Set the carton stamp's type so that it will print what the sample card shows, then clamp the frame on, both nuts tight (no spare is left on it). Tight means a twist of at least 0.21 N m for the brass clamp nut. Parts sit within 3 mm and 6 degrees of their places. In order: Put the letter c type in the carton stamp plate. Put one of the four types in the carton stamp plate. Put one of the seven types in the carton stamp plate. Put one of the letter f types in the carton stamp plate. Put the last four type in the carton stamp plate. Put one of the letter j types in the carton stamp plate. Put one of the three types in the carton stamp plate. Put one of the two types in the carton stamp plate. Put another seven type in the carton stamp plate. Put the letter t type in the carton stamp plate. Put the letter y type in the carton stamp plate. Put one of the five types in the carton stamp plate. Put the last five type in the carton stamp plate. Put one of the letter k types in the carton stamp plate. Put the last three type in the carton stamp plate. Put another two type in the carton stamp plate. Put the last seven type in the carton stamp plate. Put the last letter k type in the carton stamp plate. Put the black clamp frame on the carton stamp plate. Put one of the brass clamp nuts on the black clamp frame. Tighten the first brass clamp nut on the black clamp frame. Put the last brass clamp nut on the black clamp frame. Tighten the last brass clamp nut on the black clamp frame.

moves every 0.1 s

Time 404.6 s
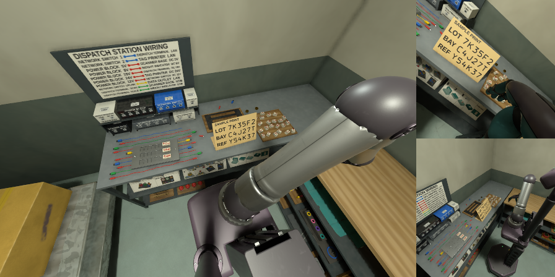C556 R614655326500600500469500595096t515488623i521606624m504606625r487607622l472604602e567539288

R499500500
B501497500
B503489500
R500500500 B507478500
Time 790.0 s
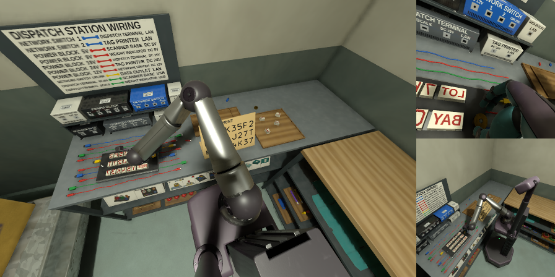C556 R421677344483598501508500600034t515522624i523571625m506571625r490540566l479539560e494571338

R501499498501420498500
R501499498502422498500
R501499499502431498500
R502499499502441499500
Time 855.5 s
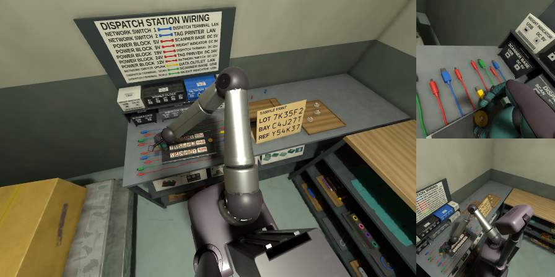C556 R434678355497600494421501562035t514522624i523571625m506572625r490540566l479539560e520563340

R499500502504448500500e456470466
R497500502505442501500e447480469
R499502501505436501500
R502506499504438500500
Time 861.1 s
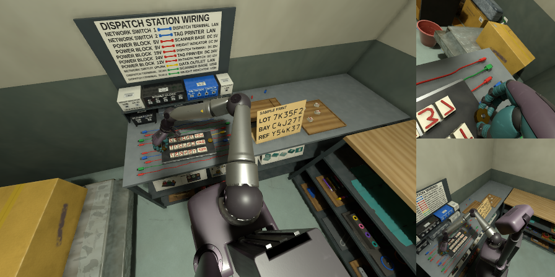C556 R433682355501600501416501445015t513531624i524562625m505559623r490543556l478541551e534597354

R501499498500531501500t505517494
R501499498500527501500t506516495m500497499
R501499497500523501500t504515496i499492498m500495499
R500499497500516501500t503513497m500496499
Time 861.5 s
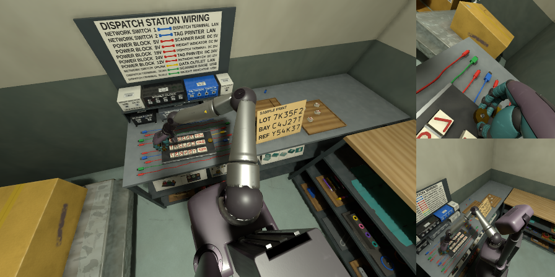C556 R434682356500600500404500473014t513531623i524562625m506559624r490543556l478542551e535588352

Rt504512497
Rt505510498i499495499m500497499
Rt506508498i499496499m500499499
Rt506506499i499497499
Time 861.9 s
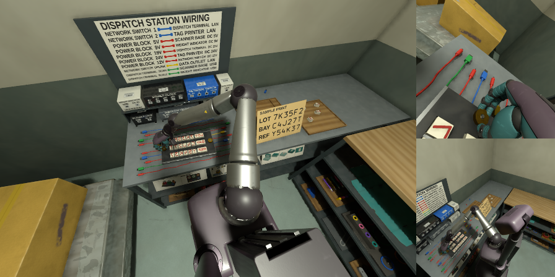C556 R433682356499600500402500481017t511529624i524562626m506560624r490543556l478542551e535585351

Rt506505499i499497499m500499500r500499501l500500501
Rt504504499i499498499m500499500
Rt501502500i500499500m500499500r500500501
R501499497t500501500i500501500m500501500r500501499l500500499
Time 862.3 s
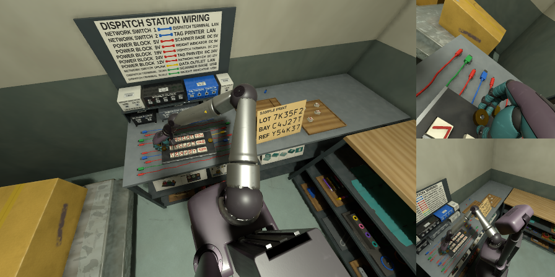C556 R433682355499600500402499481022t511526624i524564626m506561625r490542557l478541552e535584351

Rt500499500i500502500m500503500l500500499
R501499498500497499500t501497500i500506500m500506500
R501499499500488499500t504495500i500508500m500509500r500498503l501498503
R500499499500476499500t506496500i500506500m500508500l501498505
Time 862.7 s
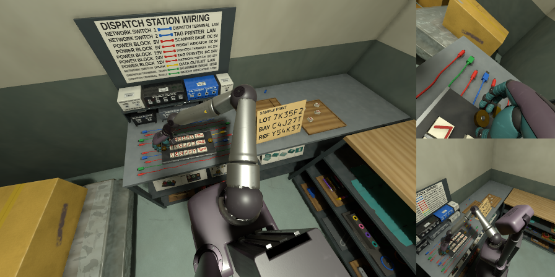C556 R433682355500600500403500475034t512521625i524571626m506569625r490542558l479540553e535585352

R501499500500461500500i500502500m500504500r500498507l500499504
R502499500500451500500t502501500r500500504l500500502
R502499500500451500500t500502500r500500503l500500502
R502499500499458500500r500500502
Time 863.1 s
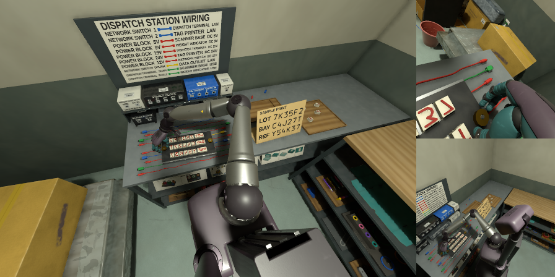C556 R434682355500600501425501434035t515521625i524571626m506572625r490541563l478540557e534599355

R501499499499472500500r500500502l500500502
R501499499t500501500r500500502l500500502
Rr500500502
R501499500500498500500
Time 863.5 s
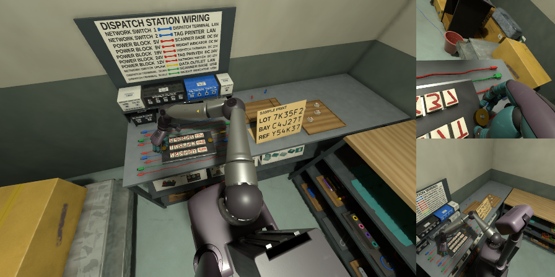C556 R434682355500600500438500422034t515522625i524571626m506572625r490541565l478540559e529604356

Rl501500501
hold
R501500499500503500500t500507500i500493500m500493500
R501500499500515500500t500511500m500489500
R502501499500525500500t500505500i499493499m500493500
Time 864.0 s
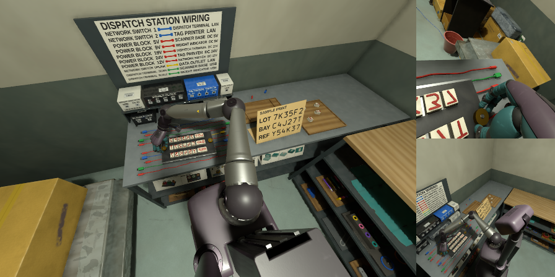C556 R434682355500600500437500422028t515525625i524568626m506568625r490541566l479539560e530604356

R502500498500524500500t500499499m500495500
Rt502512497i499493498m500496498l500500499
R501500498t504528491i498487496m499490495r500500497l500500498
R501500499t506541482i497481493m499484491l500500497
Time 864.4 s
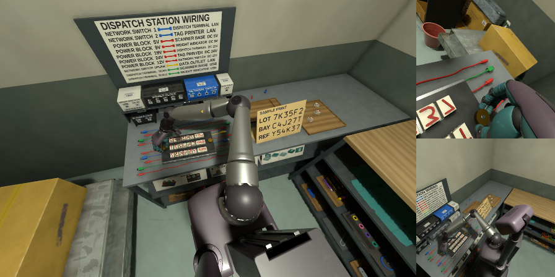C556 R434682355501600500421500438022t514526625i524564625m506563625r490541565l479540559e534600355

Rt505533487i498485495m499487494r500500497
Rt504530488m500489495r500500497l501500498
Rt505533486i497484494m500487494r500500497l501501498
R500499499500501500500t505536483i496483493m500485493r500500497l500501498
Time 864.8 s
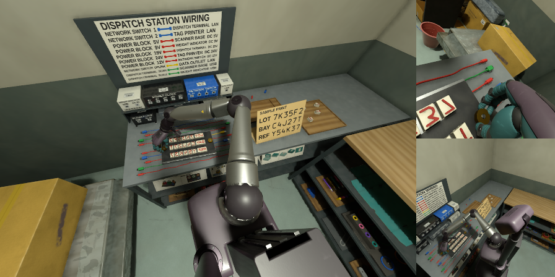C556 R434682355500600500421500439019t515529624i524563625m505562624r490541561l479540556e534600355

R500499499500507500500t505536484r500500497l500500498
R501500499500514501500t505534485i497483494m500486494l500500498
R501500499500519501500t504534486i498484494m500487494r500501497l500501498
R501500499500522501500t504533487l500501498
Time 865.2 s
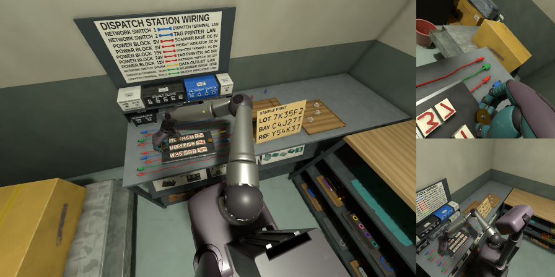C556 R434682355500600500415500447020t514528624i524563625m505563624r490541558l479541553e535598355

R500500499500523500500t505532487m500487494
R500499499501523500500t506531488i497485495r499501499l500501499
R500499499501523500500t506532487i497485495m501486494
R500499499501523500500t506529489m501488496r500501499
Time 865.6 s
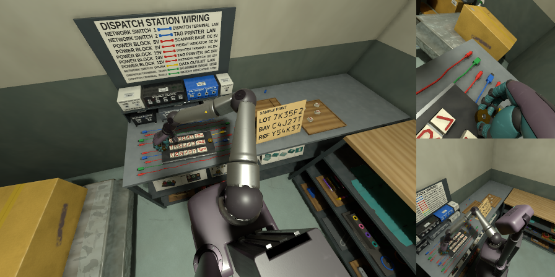C556 R434682355500600500405500469014t513531624i524560625m505561624r490542556l478542551e536590353

R500499499500523500500m500489496
R500500499500524500500t506528490
R500500499500524500500t507526490i498489496m499489495
R500500500500524500500t508525492i498490497m500490496
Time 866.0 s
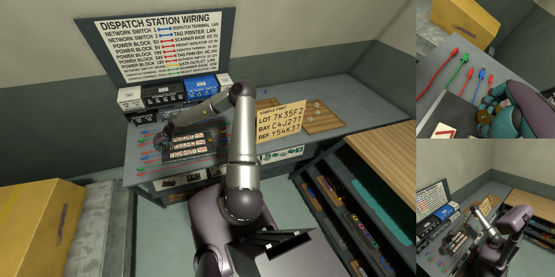C556 R434682355501600500400501493017t511530624i524560625m506562625r490543556l478542551e531578349

R501499500500523500500t508524492i498491497
R500500500500523500500t509523492m500490496
R500500498500523500500t505521493i497491497m500492497
R500499498501522500500t505519494i497491498m500493498
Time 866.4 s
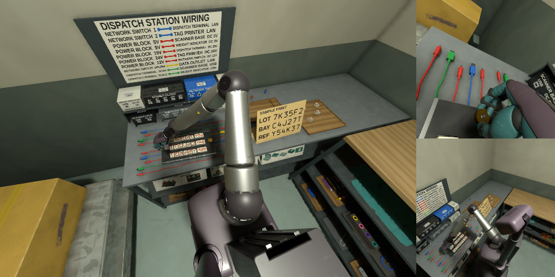C556 R434682356500600499402501517013t512531624i525561625m506559624r490543556l478542551e520566341

R500499497501516500500t505519494
Rt506519494i498490497
Rt507517495i498491497
Rt507515496i498492497m500495498
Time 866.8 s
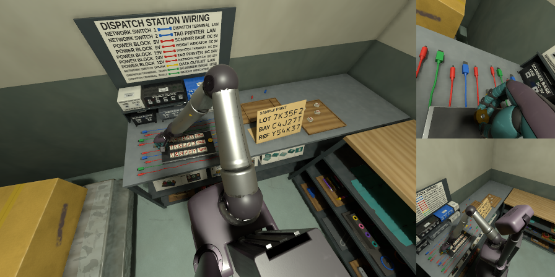C556 R434682356500600500405500531013t509532623i525560626m506559624r490543556l478542551e510558335

Rt507514497
Rt507513497i498493498m500496499
Rt505509498i499495499m500497499
R500499497t502503499i500498499m500499499
R500499497t501500500i500501500m500501500
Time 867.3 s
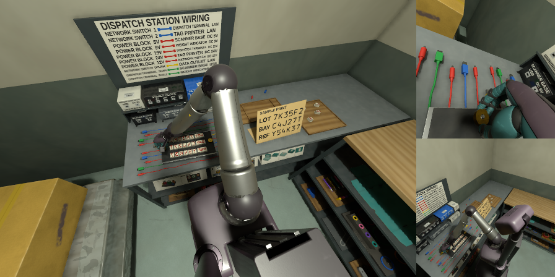C556 R434682356500600500405500531017t508529624i525562626m505561625r490543556l478542551e510558334

Rt501498500i500503500m500502500
R501498498t502497500i499506500m500504500r500500501
Rt506493500i500510499m500510499r500499502l500500503
Rt508494500i499507499m501510499r500498506l500498505
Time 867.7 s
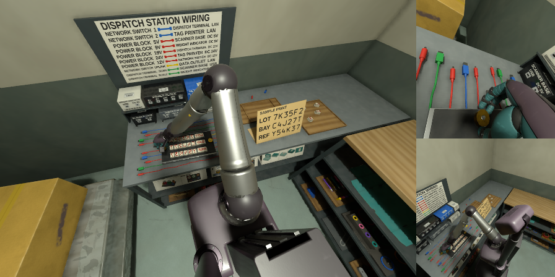C556 R434682355500600500405500531026t508525624i525567626m505565625r490543556l478542551e510558334

Rt507496500i499503500m501506500r500499504l501497504
Rt503500500m501501500r500499506l500498504
Rt501502500r500499505l501499503
Rm500499500l500500502
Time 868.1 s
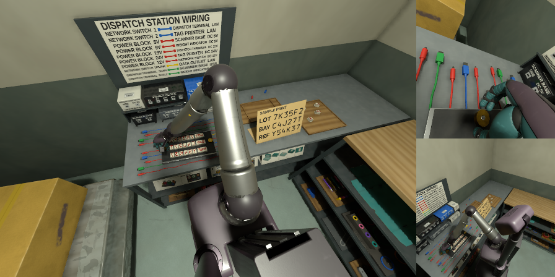C556 R434682355500600500405500531036t515521624i524572626m507572625r490540564l479539558e510558334

Rl500500502
Rr500500501
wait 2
R501498500
R501497499
R501497499500497500500
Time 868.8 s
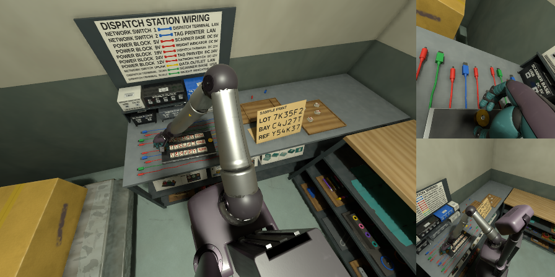C556 R434681355501600500405500531035t515522624i524571626m506572625r490540566l478539560e510558334

R501496498500486500500
R502495498500472500500
R502492500500457500500e584579555
R502487503500447501500e579596551
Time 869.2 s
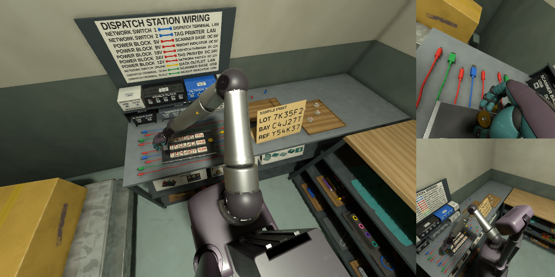C556 R434681354502600500400502509035t515522624i524571626m506572625r490540566l478539560e524568344

R501486504500438502500e553602541
R502489503499430502500
R502494501499424502500
R502499500498421501500
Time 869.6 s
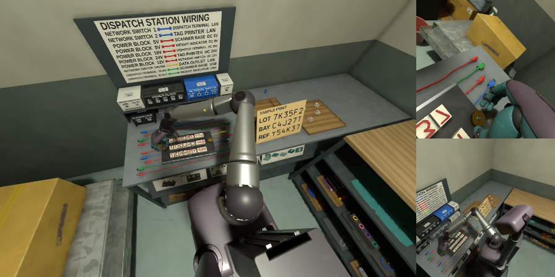C556 R434678355501600502417502444035t515522624i524571626m506572625r490540566l478539560e535596354

R502503499498419500500
R502507498498419500500
R501509497498425499500
R501509497499436499500
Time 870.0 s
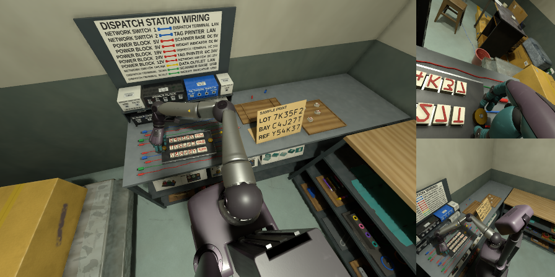C556 R434680356499600501486501401035t515522624i524571626m506572625r490540566l478539560e516608355

R500507497499453499500
R501504498
R501502499500486499500
hold
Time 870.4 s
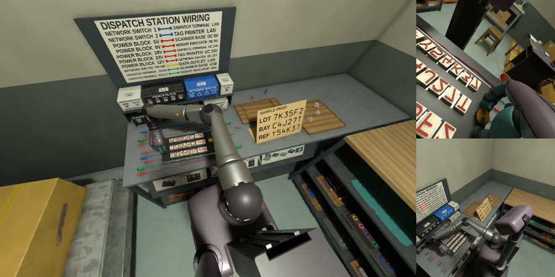C556 R434681355499600500525500403035t515522624i524571626m506572625r490540566l478539560e505610354

hold
hold
Ri500498500
R501499498t500509501i500494500m500491501
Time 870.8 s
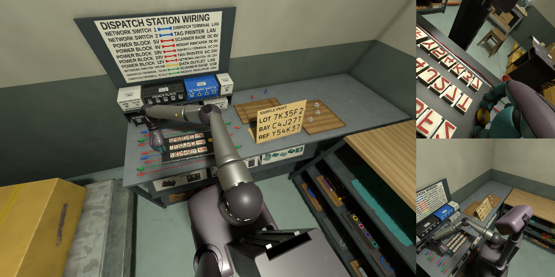C556 R434682355500600501527501404035t515522624i524571626m506572625r490540566l478539560e504610353

R501500497
Rt500505500i500494500m500495500
Rt500505498i500498499
Rt501514495i499495498m500495497r500501498l501500498
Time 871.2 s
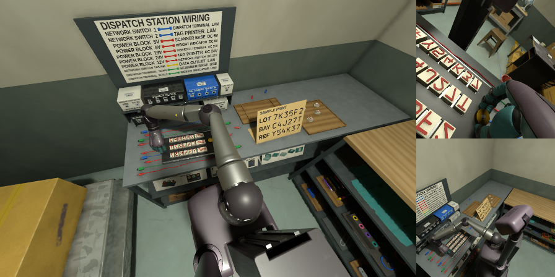C556 R434682355500600501527501404024t515526625i524565626m506566626r490540566l478539560e504610353

Rt501521493i499492497m499491496r500500497
Rt501519495i499493498m499493497l501500497
R501499498499502500500t501520494i499492498m500492497r500500497
R501499498499514500500t502522493i499491498m500491497r500500497l500500497
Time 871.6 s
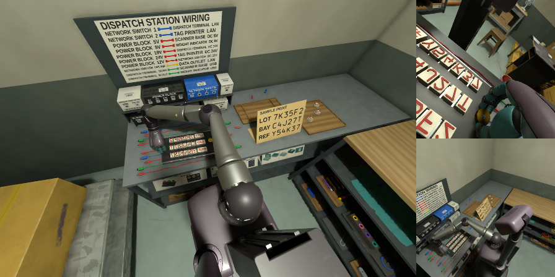C556 R434682355500600501527501404022t515528624i524565625m506565625r491540563l479539557e504610353

R500499498500527500500t502524492
R501499498500535500500i498491497r500500497l500500498
R500499498500537500500i498491497m500491496l500501498
R500499498500533501500r499501497l500501498
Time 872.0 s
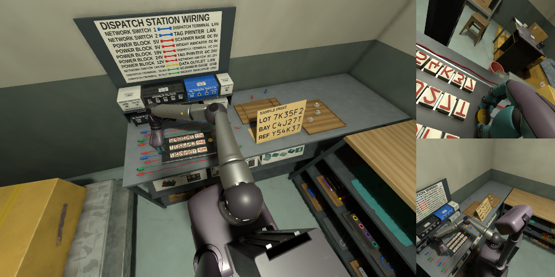C556 R434682355501600501503501400019t512529624i524563625m506564625r491540559l479539554e512609355

R499499498500528501500t507523493m499489496l500501498
R499499499500519501500t509524493
Rr500501499l500501499
Rt511524493i498492498
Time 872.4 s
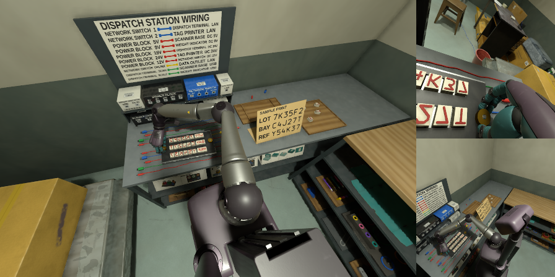C556 R434682355500600501475501403021t510528624i524563625m506565625r490541557l478541552e518609356

hold
Rt510522493m500493497r500501499l500501499
R502500498t509520494i498491497m500494498
Rt507514496i498493498m500496498
R502499498t502505499i499498499m500499499l500499500
Rt500499500i500501500m500501500r500499501l500499501
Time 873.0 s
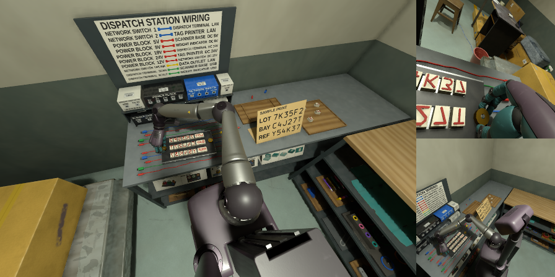C556 R434682355500600501473501404021t512527624i524564625m505562624r490542556l478542551e519609356

Rt500498500i500503500m500503500
R502498499500499500500t501493500i501509501m500509501r500499502l500500501
R501498499500491500500t503494500i500506501r500500504l500499503
R501498499500480500500t503496500i500503500r500499503
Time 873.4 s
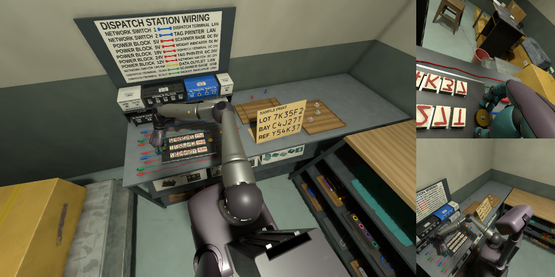C556 R434682355500600500477500403036t514521625i524571626m505571625r490541559l478540553e518608356

R501499499500466500500t502500500m501501500r500499506l501498505
R501499499500455500500t501502500r500499505l501500503
R501499500500454500500r500500504l500500503
R501499500500459499500r500500502l500500502
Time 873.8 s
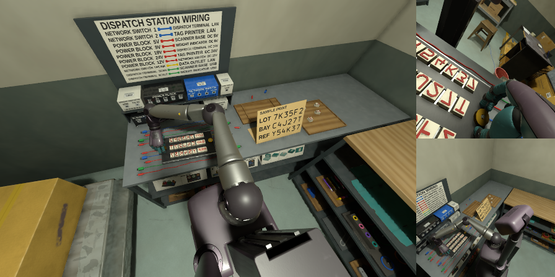C556 R434682355499600501520501402034t515522624i524571625m506571625r490540565l478540558e508609354

R501499500500472499500
Rr500500501l501500501
Rl501500501
R502499499
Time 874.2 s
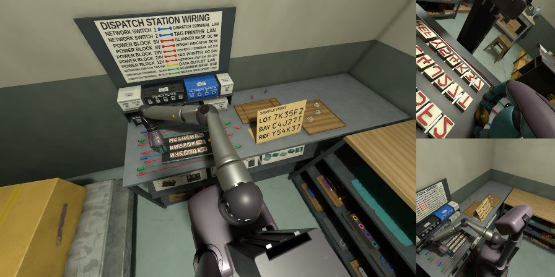C556 R434682355500600500537500407034t515522624i524571625m506571625r490540566l479539559e501609352

hold
hold
R502500499500514500500t500506500i500494500m500494500
R502500499500526500500t500504499i499498499m500498499
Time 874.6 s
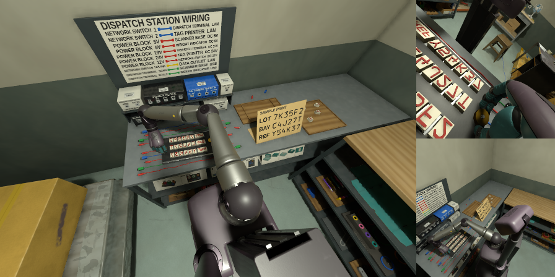C556 R434682355500600501532500405029t515524625i524568626m506568625r490540566l479539559e502609353

R502500499500527501500t501517496i499492498m500493498r500500498l500500499
R502500499t503530490i498487496m499488495r500500497l500500497
Rt505538483i498483494m499484493r500500497
Rt506536484r500500497l501500497
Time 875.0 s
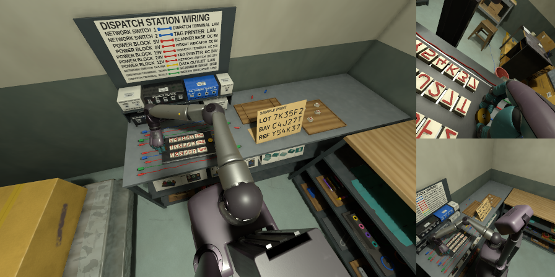C556 R434682355500600501514501401021t513528624i524564624m506565624r490540563l479539557e508609354

Rt506537483i498483494m500484493r500500497
Rr500500497l501501498
Rr500500497l500500498
R501499497499501500500t506537483m499484494l500500498
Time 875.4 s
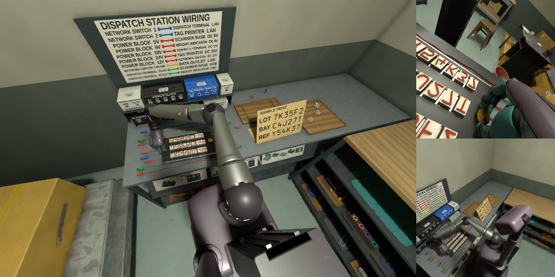C556 R434682355500600501513501401021t514529624i525564624m507565624r490540560l479540554e508609354

R501499497499507500500r500501497l500500498
R501500498499513500500
R501500497500518500500
R501500497500521500500t507537483r499501499l500501499
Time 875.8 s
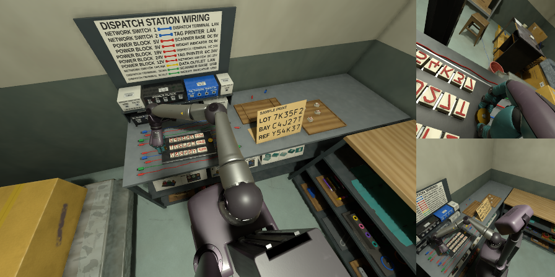C556 R434682355500600501500501400020t512529624i525563624m507565624r491541557l479540552e510609355

R501499497500522500500
R500499497499523500500t510537483m498484493r499501499l500501499
R500499497499523501500
R500499498500524501500t514537483i496485495m499483492r500502499
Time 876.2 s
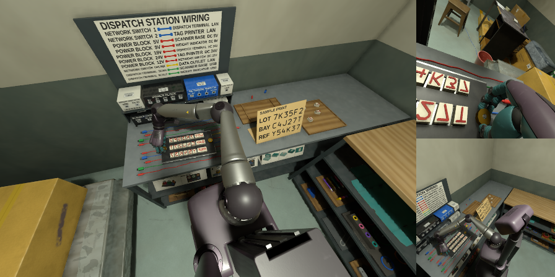C556 R434682355500600500477500403019t508530623i525562624m505565624r490542556l478541551e517609355

R499499498500524501500
R499499498500524500500e523500502
R500499498500524500500t517537483
R500499498500524501500
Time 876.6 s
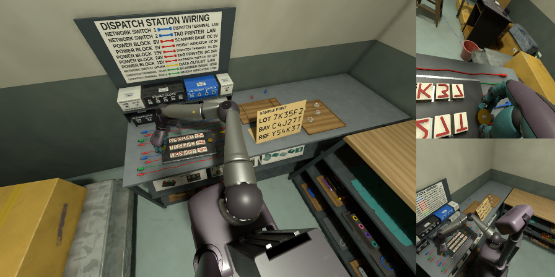C556 R434682355500600500454501411019t507529623i525563624m507565624r490543556l478541551e524608356

R500499498500524501500t519536483m498483492
R502499497500523501500t518535484m499487494
R503499497500523500500
R503499496499522500500t517535484i496481493m500487495
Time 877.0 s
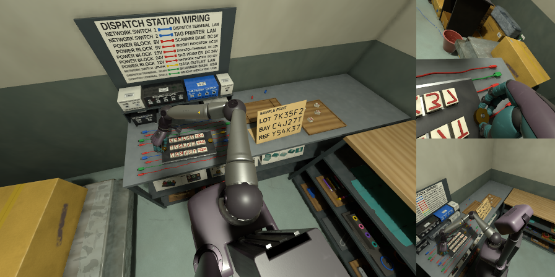C556 R434683355500600501434501425015t508532623i525563625m506561623r490543556l479541551e531606356

R503499496499517500500t518535484l500501500
Rt520535484
Rt520532486m499490496
Rt520530488i497482494m499491497
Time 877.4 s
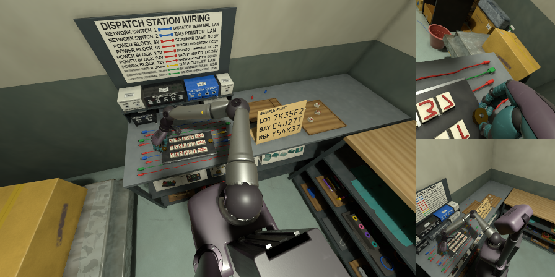C556 R434682355500600500426500433015t508532623i523564625m506560623r490544556l478542551e534604355

Rt520528489i497483494m499492497
Rt519526490m500493497
Rt514519494i499488496m500495498
Rt505507499i500496499m500498499
R504499495t500499500i500501500m500501500
Rt501498500i500503500m500503500
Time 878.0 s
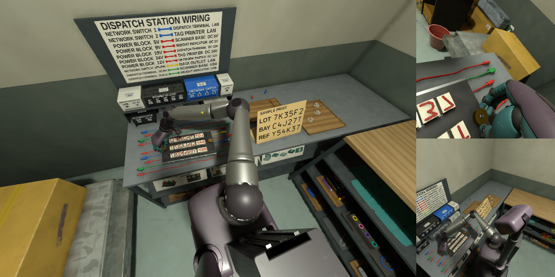C556 R434682355500600500426500433019t506529623i523565626m506561624r490544556l478542551e534604355

Rt503496500i500505500m500505500
Rt507492500i500508500m500509500r500498504l500498503
Rt510494501i500504500m501509501r500499503l500499503
Rt508496501m501505501r500498506l501498506
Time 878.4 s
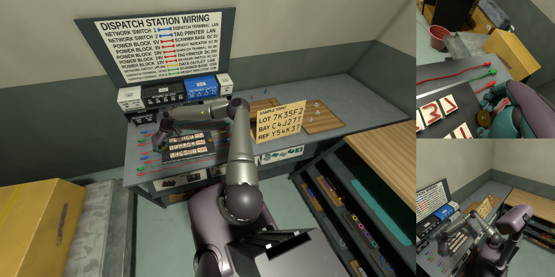C556 R434682355500600500426500433035t512521624i523572626m506571625r490542558l478541553e534604356

Rt503500501r500499503l500499504
Rt500502500i501499500m500499500l500500503
Rr500500502l500500502
hold
Rr500500502
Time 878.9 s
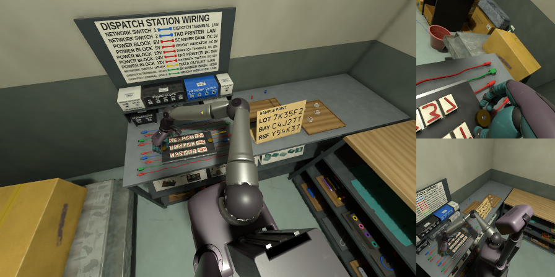C556 R434682355500600500426500433034t515522624i524571626m507571625r490541563l478540558e534604356

Rr500500502l500500501
R501498500r500500502
Rl501499501
R501497500r500499501
R501496499500499500500r500499501
R501494499500490500500
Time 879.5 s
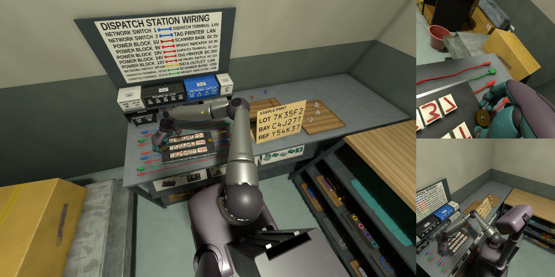C556 R434682355500600500426500433034t515522624i524571626m507571625r490540566l479539560e534604356

R501491500501479500500
R501489500501464500500
R500488500500452500500
R500492499500444500500
